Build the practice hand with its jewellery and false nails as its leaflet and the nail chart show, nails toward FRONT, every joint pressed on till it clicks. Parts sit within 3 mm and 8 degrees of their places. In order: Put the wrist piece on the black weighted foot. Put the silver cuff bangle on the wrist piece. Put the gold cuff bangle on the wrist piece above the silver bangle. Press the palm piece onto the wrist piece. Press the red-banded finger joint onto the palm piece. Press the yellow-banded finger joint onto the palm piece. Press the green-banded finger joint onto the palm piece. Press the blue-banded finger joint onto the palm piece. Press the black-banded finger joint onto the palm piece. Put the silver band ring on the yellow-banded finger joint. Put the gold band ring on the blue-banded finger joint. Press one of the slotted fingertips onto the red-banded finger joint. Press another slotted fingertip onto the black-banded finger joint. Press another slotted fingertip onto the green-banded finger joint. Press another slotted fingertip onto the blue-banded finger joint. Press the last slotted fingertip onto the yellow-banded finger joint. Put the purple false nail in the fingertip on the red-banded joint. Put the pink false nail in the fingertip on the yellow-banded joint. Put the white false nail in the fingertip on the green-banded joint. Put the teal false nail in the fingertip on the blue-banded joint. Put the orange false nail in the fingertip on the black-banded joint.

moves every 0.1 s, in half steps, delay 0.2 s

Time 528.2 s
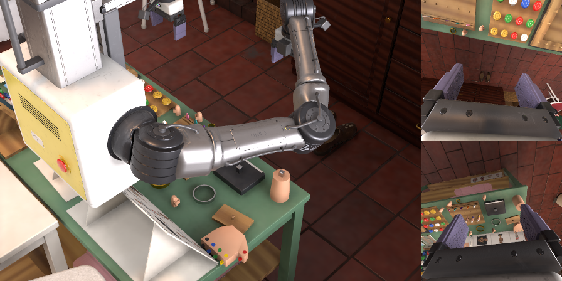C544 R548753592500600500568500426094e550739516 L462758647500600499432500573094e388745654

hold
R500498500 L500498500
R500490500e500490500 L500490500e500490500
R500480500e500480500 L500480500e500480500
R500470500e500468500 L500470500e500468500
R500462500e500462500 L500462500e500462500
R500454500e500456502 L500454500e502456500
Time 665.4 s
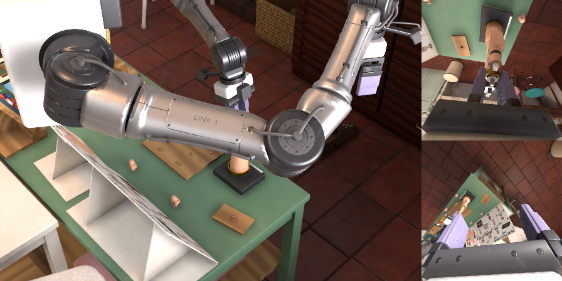C544 R569693505500600500514500401094e528680442 L512772563515597483574501568022e463711640

L500512500
L500512500498500498500
L500512500
L500512500
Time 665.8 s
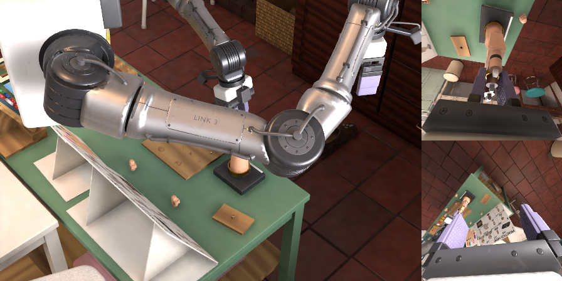C544 R569693505500600500514500401094e528680442 L512775563516597482574501568022e463712640

L500512500498500498500
L500512500
L500514500
L500510500
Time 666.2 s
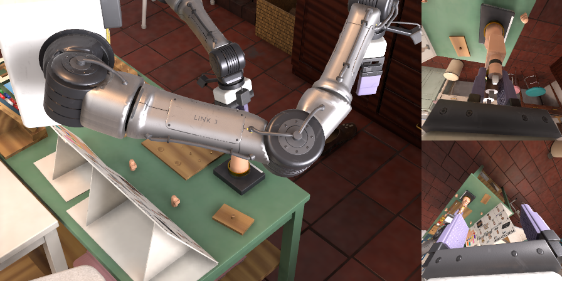C544 R569693505500600500514500401094e528680442 L512777563517597481574501568022e462713640

L500506500
hold
hold
L500500500500500500515
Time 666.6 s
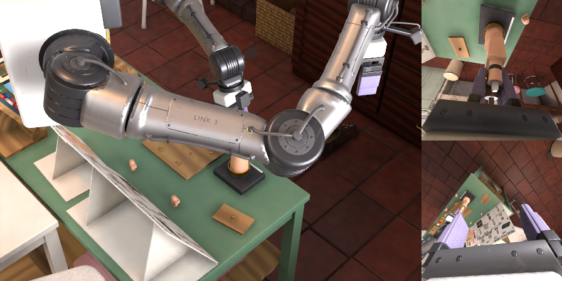C544 R569693505500600500514500401094e528680442 L512779563517597481574501568022e461713639

L500500500500500500511
hold
hold
hold
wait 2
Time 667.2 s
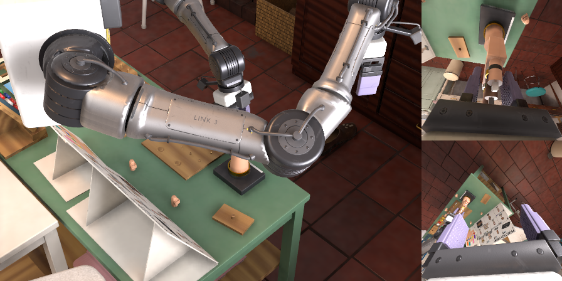C544 R569693505500600500514500401094e528680442 L512779563517597481574501568033e461713639

hold
L500476500e509486507
L500452500
L502444504
L502452504502504502509
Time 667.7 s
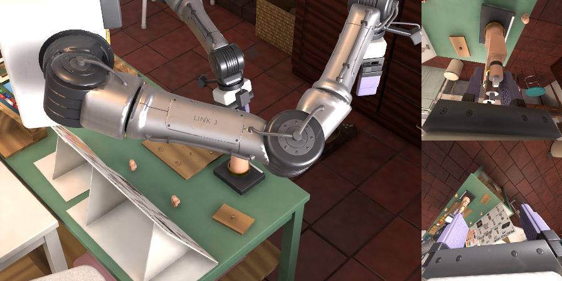C544 R569693505500600500514500401094e528680442 L512774563517597481574501568033e463711641

L503460510502510504500
L508468519504518504500
L509478527506524503500
L509486529507526505500
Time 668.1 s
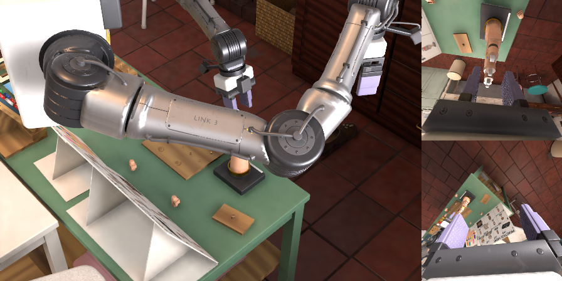C544 R569693505500600500514500401094e528680442 L513765566514597482578501562042e464706644

L509498531509528505500
L509508531509528505500
L509520533509530505500
L511528533508530503500
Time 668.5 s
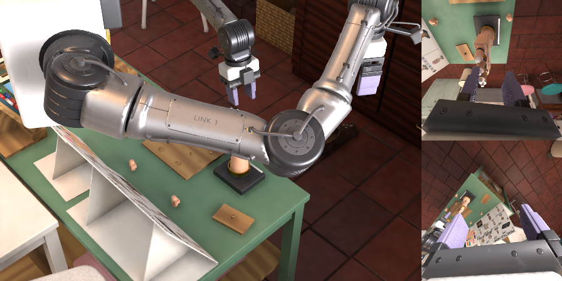C544 R569693505500600500514500401094e528680442 L515764572507599485589501545042e466701645

L509538529508526503500
L506548522508520501500
L506564518506516501500
L506582520506516501500
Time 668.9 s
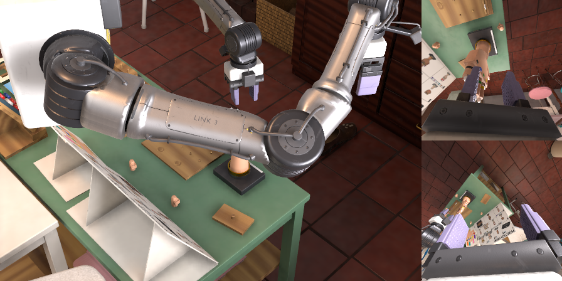C544 R569693505500600500514500401094e528680442 L516772578502599490596501528042e466702645

L506600522506520501500e509530473
L508610523508522501500e513534467
L509612525508522499500e512538461
L508608523506522499500
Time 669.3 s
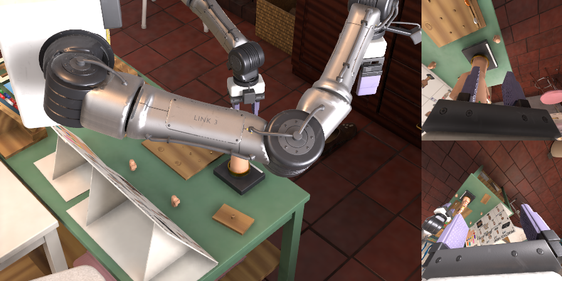C544 R569693505500600500514500401094e528680442 L518792583499600495599501514042e468708639

L506596522506518499500
L506582518506514499500
L503562510504510500500
L500542504
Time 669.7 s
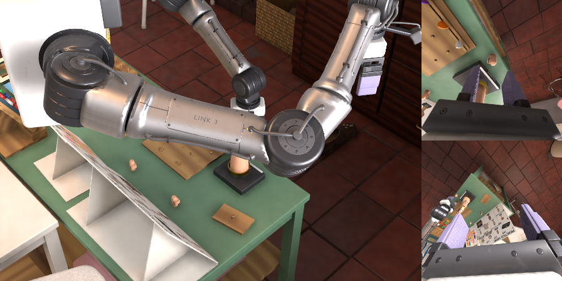C544 R569693505500600500514500401094e528680442 L519813587499600499600501500042e470716630

L500522500
hold
hold
hold
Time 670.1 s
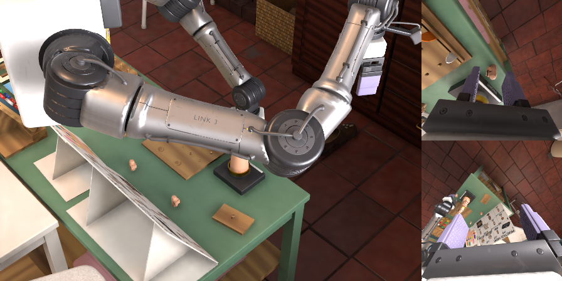C544 R569693505500600500514500401094e528680442 L519819588499600500600501498042e471719626

L502518500500502498500
L502534500
L500540498500502500500
L500534498
L502520500
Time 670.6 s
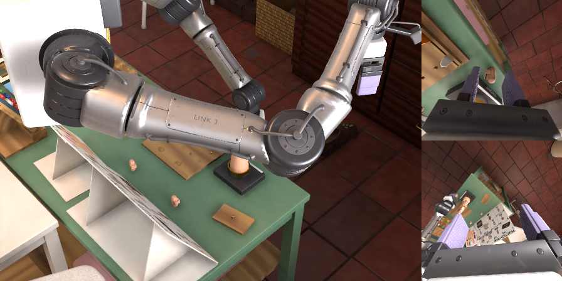C544 R569693505500600500514500401094e528680442 L519824588500600500600500497042e471722623

hold
hold
L498500502502500500460
L498500500502500500460
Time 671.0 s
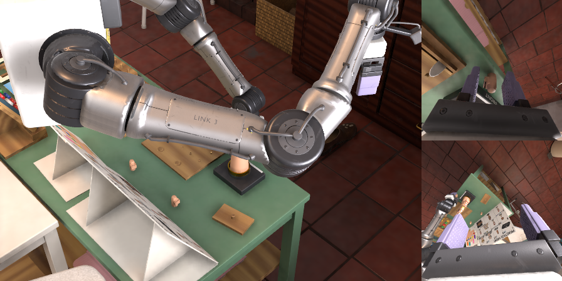C544 R569693505500600500514500401094e528680442 L520827587500600500600500497042e471724621

L500500500500500500460
hold
hold
L500500500500500500467
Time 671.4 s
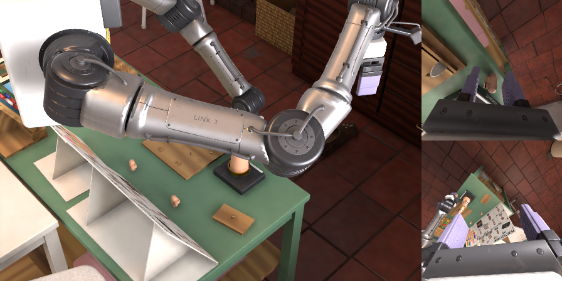C544 R569693505500600500514500401094e528680442 L520827588500600500600500497037e471724621

hold
hold
hold
hold
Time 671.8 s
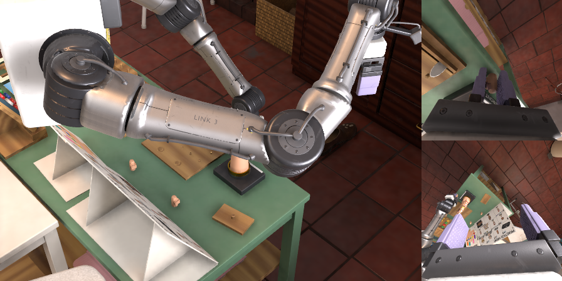C544 R569693505500600500514500401094e528680442 L520827588500600500600500497021e471724621

L500484500
L500468498500504500500
L499446494500516500500
L499426486500530500500e512456541
L500404480500546500500
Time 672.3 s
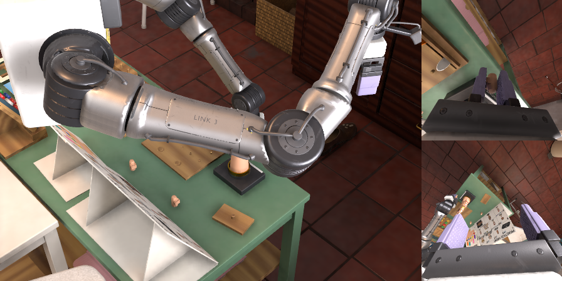C544 R569693505500600500514500401094e528680442 L519821587500600500600500492021e471720625

L500390476500556500500
L497382474498562502500
L497382474498564502500
L497392472500566502500
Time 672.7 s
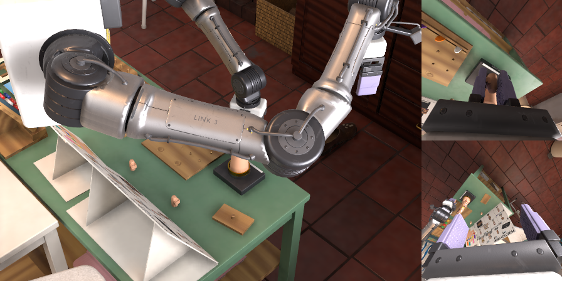C544 R569693505500600500514500401094e528680442 L519798582501600500589500455021e474708635

L499402470500568502500
L499410468500570500500e529444507
L499418468500570500500
L497428468500570500500
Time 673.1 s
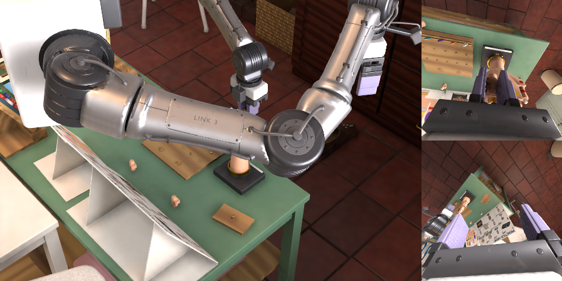C544 R569693505500600500514500401094e528680442 L518777576501600500557500418021e478695639

L497438470500568502500
L499452470500568502500
L499466472500568500500
L497478470498568500500
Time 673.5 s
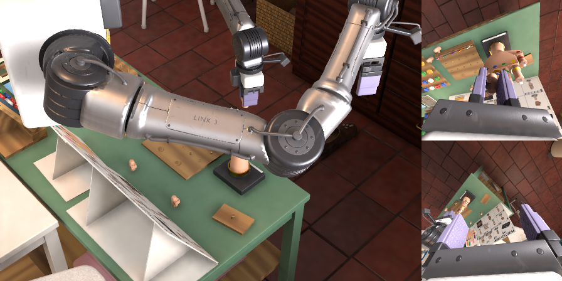C544 R569693505500600500514500401094e528680442 L518763570500600500510500400021e484687638

L497484470498568500500
L497486470500568500500
L497488472500568500500
L497490472500562500500
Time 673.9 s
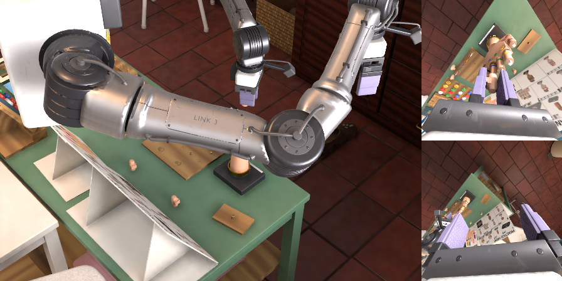C544 R569693505500600500514500401094e528680442 L518759564500600499460500408021e488684635

L500494476500554500500
L498510484500536500500
L499522494500518500500e509504487
L498518498
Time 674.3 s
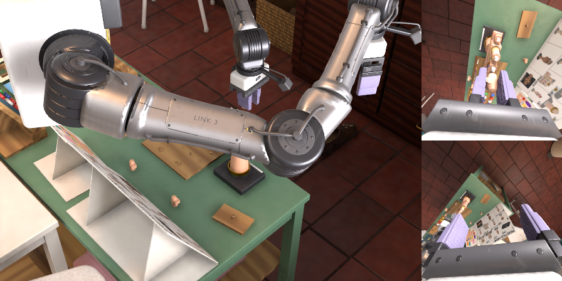C544 R569693505500600500514500401094e528680442 L518759560500600500429500430021e492682631

L500506500500502500500
hold
hold
L500504500
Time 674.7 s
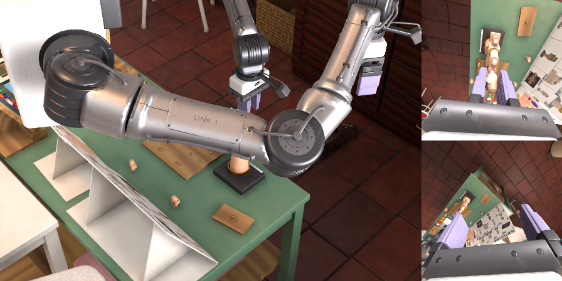C544 R569693505500600500514500401094e528680442 L517761560500600500426500432021e493682630

L498508502500498500500
L496510502
L498510502
L500508500
L500508500
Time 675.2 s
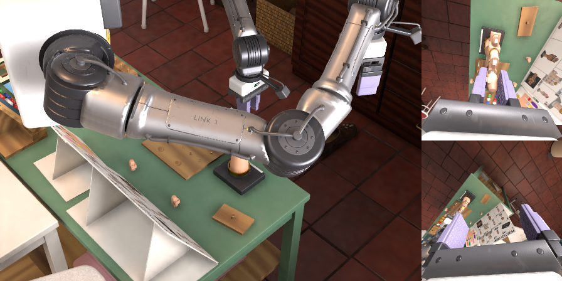C544 R569693505500600500514500401094e528680442 L517763560500600500427500432021e492684630

L500506500
hold
hold
hold
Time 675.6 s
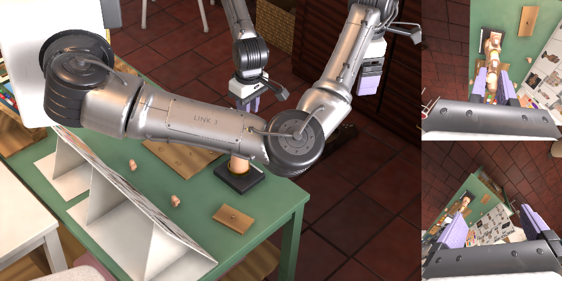C544 R569693505500600500514500401094e528680442 L517764560500600500427500432021e492684630

L500502500
L500506500
L500510500
L500510500
L498510500
L498512500
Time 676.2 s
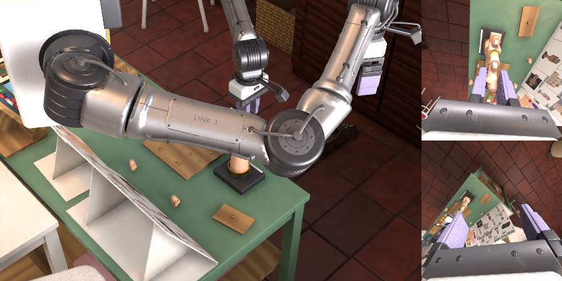C544 R569693505500600500514500401094e528680442 L517766560500600500427500432021e492685629

L496514500
L496514500
L496512500
L498508500
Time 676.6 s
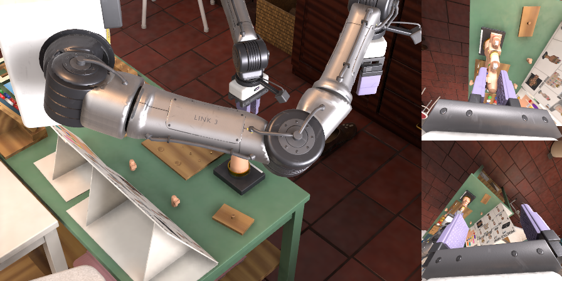C544 R570693505500600500514500401094e528680442 L517766560500600500427500432021e492685629

L498506500
hold
L500504500
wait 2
L500498500
L500492500
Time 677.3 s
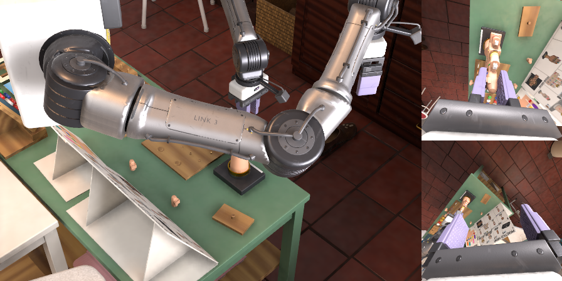C544 R569693505500600500514500401094e528680442 L517766560500600500427500432021e492685629

L500486500
L500480500
L496474502
L493470509
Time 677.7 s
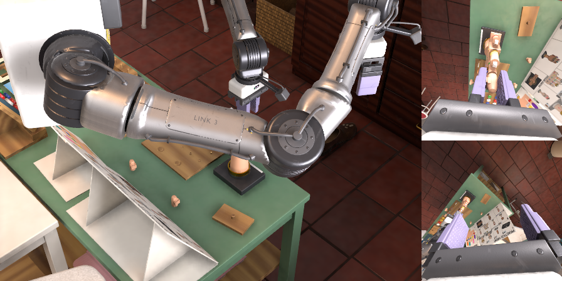C544 R569693505500600500514500401094e528680442 L517763560500600500427500432021e492684630

L484480520
L476496526
L480514520
L491522509
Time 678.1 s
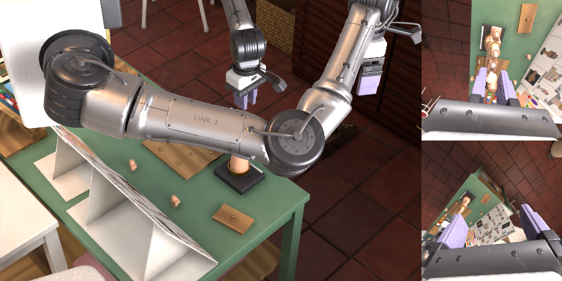C544 R569693505500600500514500401094e528680442 L514759563500600499427500432021e489681634

L498516500
hold
L500502500
hold
